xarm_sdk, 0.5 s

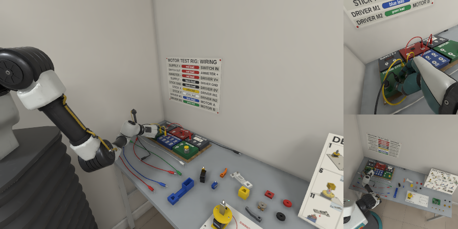R 492 -456 52, 75 -4 -66, -7 -100 -1, 12, tips 15 28 124, 15 66 125, 7 44 74, -10 40 65, -22 40 58. Base. Camera -459 -511 580, 91 -7 -41, -11 -99 -7
arm.set_servo_cartesian([492.1, -455.7, 51.6, -178.7, -48.6, -5.1])
arm.set_gripper_position(110)
arm.move_thumb(14.8, 27.7, 124.1)
arm.move_index(14.9, 66.3, 125.3)
arm.move_middle(6.5, 44.0, 74.0)
arm.move_ring(-9.8, 40.1, 64.6)
arm.move_little(-21.9, 40.4, 57.9)
base.move(0.0, 0.0, 0.0)

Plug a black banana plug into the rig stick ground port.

arm.set_servo_cartesian([497.8, -454.6, 57.0, -179.9, -41.2, -4.3])
arm.set_gripper_position(117)
arm.move_thumb(14.7, 27.3, 124.1)
arm.move_index(15.0, 65.9, 125.3)
arm.move_middle(6.5, 43.9, 74.4)
arm.move_ring(-9.8, 40.1, 66.2)
arm.move_little(-20.9, 39.4, 59.9)
base.move(-0.1, 0.1, 0.0)
